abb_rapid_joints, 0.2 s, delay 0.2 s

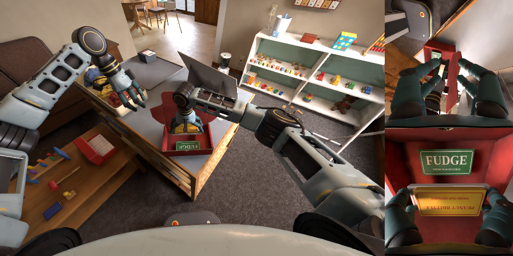R joints 71 9 -78 75 66 -91 -27, 510 8 911, 6 0 -100, 0 100 0, 112, tips 19 -76 125, 19 75 125, -19 75 126, -19 -75 125. L joints 78 42 -61 83 94 -101 -128, 528 192 1070, -5 -29 -96, 98 18 -10, 32, tips 19 24 131, 19 -24 131, -19 -24 131, -19 24 131. Torso joints 722. Base. Head -3 53. Camera 129 -2 1418, 60 -3 -80, -5 -100 0
T_ROB_R: MoveAbsJ [70.6,9.3,-78.4,74.8,66.0,-90.9,-26.8], vmax, fine, tool0;
T_ROB_R: g_MoveTo 111.7;
T_ROB_R: Set_thumb [18.5,-75.5,124.7];
T_ROB_R: Set_index [18.6,75.2,125.4];
T_ROB_R: Set_middle [-18.6,75.2,125.7];
T_ROB_R: Set_ring [-18.6,-75.2,125.1];
T_ROB_L: MoveAbsJ [78.4,42.5,-60.6,83.3,93.6,-101.5,-128.0], vmax, fine, tool0;
T_ROB_L: g_MoveTo 31.9;
T_ROB_L: Set_thumb [18.5,24.1,131.2];
T_ROB_L: Set_index [18.6,-24.0,131.2];
T_ROB_L: Set_middle [-18.6,-24.2,130.9];
T_ROB_L: Set_ring [-18.6,23.9,131.2];
Set_torso [722.2];
Set_base [0.0,0.0,0.0];
Set_head [-2.9,52.6];

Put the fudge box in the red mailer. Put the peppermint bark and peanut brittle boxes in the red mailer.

T_ROB_R: MoveAbsJ [67.6,8.3,-81.5,70.8,63.7,-85.0,-28.2], vmax, fine, tool0;
T_ROB_R: Set_thumb [18.5,-64.7,129.4];
T_ROB_R: Set_index [18.6,55.2,132.5];
T_ROB_R: Set_middle [-18.6,57.3,132.6];
T_ROB_R: Set_ring [-18.6,-53.1,132.7];
T_ROB_L: MoveAbsJ [79.7,31.6,-62.7,67.2,90.6,-100.0,-144.4], vmax, fine, tool0;
T_ROB_L: g_MoveTo 32.1;
T_ROB_L: Set_thumb [18.5,24.0,131.5];
T_ROB_L: Set_index [18.6,-24.5,131.5];
T_ROB_L: Set_middle [-18.6,-24.5,131.6];
T_ROB_L: Set_ring [-18.6,23.8,131.5];
